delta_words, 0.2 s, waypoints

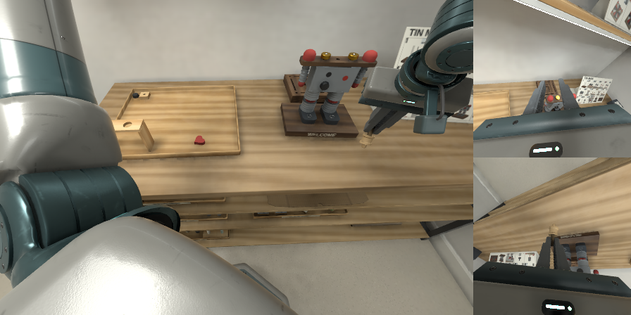R 324 298 333, 26 89 38, -89 7 45, 8. L 103 -15 509, 44 48 76, 86 -46 -20, 35. Base. Head 36 51. Camera 1264, 0 78 63, 100 0 0

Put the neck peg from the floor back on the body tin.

R left 18 up 50 away 61 tipaway 11 ccw 7 tipright 4 close 8 L up 1 near 1 tipaway 0 B500500500 E497499
